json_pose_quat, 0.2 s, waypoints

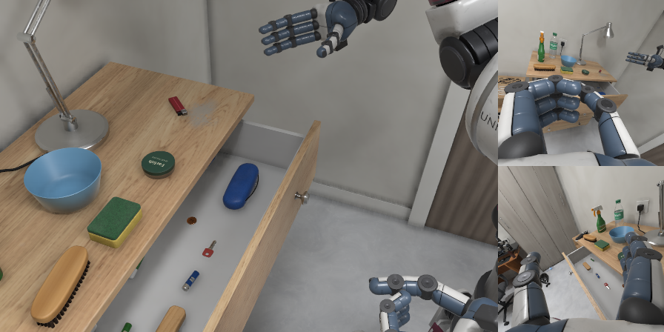R 269 -466 464, 94 33 -9, 30 -92 -24, 126, tips 0 -75 145, 23 74 147, 0 74 147, -23 74 147. L 401 39 435, 40 -91 -7, -89 -41 22, 0, tips 0 -4 146, 23 -9 109, 0 -10 111, -23 -9 109. Camera 675 294 929, -28 -69 -67, -92 38 0
{"right": {"position": [0.269, -0.466, 0.464], "rotation": [0.192, -0.738, -0.033, -0.646], "gripper": 0.126, "thumb": [0.000, -0.075, 0.145], "index": [0.023, 0.074, 0.147], "middle": [0.000, 0.074, 0.147], "ring": [-0.023, 0.074, 0.147]}, "left": {"position": [0.401, 0.039, 0.435], "rotation": [0.434, 0.653, -0.329, 0.527], "gripper": 0.000, "thumb": [0.000, -0.004, 0.146], "index": [0.023, -0.009, 0.109], "middle": [0.000, -0.010, 0.111], "ring": [-0.023, -0.009, 0.109]}}

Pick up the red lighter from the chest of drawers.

{"right": {"position": [0.275, -0.475, 0.458], "rotation": [0.189, -0.749, -0.061, -0.632], "thumb": [0.000, -0.070, 0.148], "index": [0.023, 0.071, 0.148], "middle": [0.000, 0.071, 0.148], "ring": [-0.023, 0.071, 0.148]}, "left": {"position": [0.403, 0.034, 0.433], "thumb": [0.000, 0.000, 0.145], "index": [0.023, -0.011, 0.109], "middle": [0.000, -0.011, 0.109], "ring": [-0.023, -0.011, 0.109]}}
